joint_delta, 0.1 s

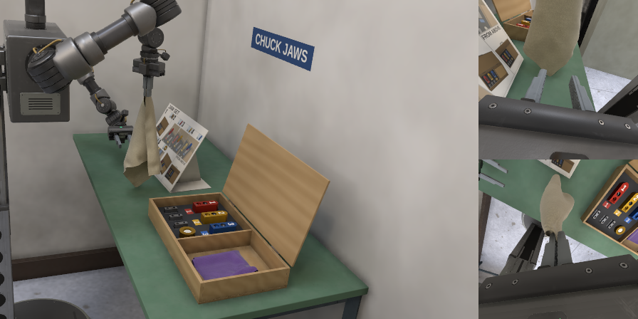R joints 125 5 -103 109 -69 30 -27, 428 -27 425, -1 0 -100, 68 -74 0, 2. L joints 55 56 -108 93 1 45 -139, 411 205 136, 0 -97 -23, -100 1 -1, 40. Torso joints 922. Base. Camera -77 -1770 880, 44 83 -35, 90 -43 12

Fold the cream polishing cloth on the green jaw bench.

R494485488460486539546498 L501500500501500500500500 B500500500
